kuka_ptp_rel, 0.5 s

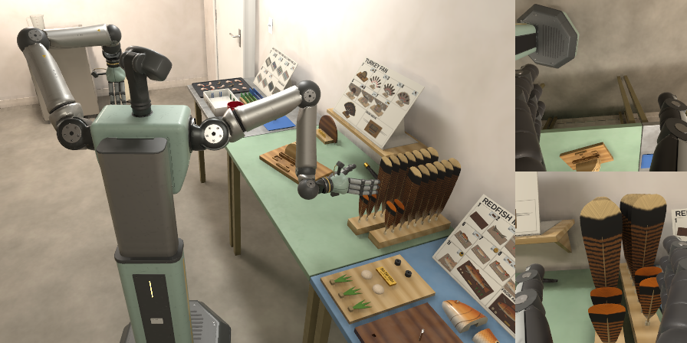R joints 151 61 105 122 -52 -106 -23, 78 -788 262, 34 -94 0, -94 -34 0, 126, tips 0 -75 145, 23 74 147, 0 74 147, -23 74 147. L joints 151 30 -128 105 -76 48 -18, 478 199 405, 0 0 -100, 99 16 0, 126, tips 0 76 145, 23 -74 147, 0 -74 147, -23 -74 147. Torso joints 780. Base. Camera -1206 -347 1120, 84 -3 -54, -2 -100 1

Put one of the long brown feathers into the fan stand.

R: PTP_REL {A1 -7.50, A2 0.93, A3 6.39, A4 -5.76, A5 -4.52, A6 4.31, A7 6.44}
R: GRIP(112.6)
R: SET_thumb({thumb_x 0.0, thumb_y 9.9, thumb_z 0.3})
R: SET_index({index_x 0.0, index_y -11.4, index_z 0.2})
R: SET_middle({middle_x 0.0, middle_y -11.4, middle_z 0.2})
R: SET_ring({ring_x 0.0, ring_y -11.4, ring_z 0.2})
L: PTP_REL {A1 0.05, A2 0.05, A3 0.02, A4 0.08, A5 -0.01, A6 0.00, A7 0.04}
